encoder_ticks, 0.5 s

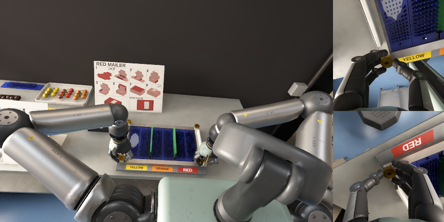R joints 120 24 -114 130 -66 11 124, 398 -87 44, 7 -1 -100, 35 94 1, 23, tips 0 -19 144, 23 16 146, 0 22 147, -23 14 146. L joints 136 61 -135 135 -72 9 -132, 395 305 44, 5 0 -100, -34 -94 -2, 22, tips 0 17 144, 23 -11 144, 0 -23 147, -23 -11 144. Torso joints 669. Base. Camera -81 181 806, 73 -8 -68, 0 -99 11
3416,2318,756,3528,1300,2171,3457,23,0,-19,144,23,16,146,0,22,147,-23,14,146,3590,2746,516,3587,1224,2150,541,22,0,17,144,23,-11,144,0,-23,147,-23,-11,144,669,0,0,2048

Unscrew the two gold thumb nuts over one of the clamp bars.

3450,2303,719,3527,1340,2181,2849,7,0,4,134,23,4,142,0,2,141,-23,2,141,3571,2750,541,3582,1208,2148,1150,7,0,0,137,23,-6,143,0,-5,142,-23,-6,143,669,0,0,2048
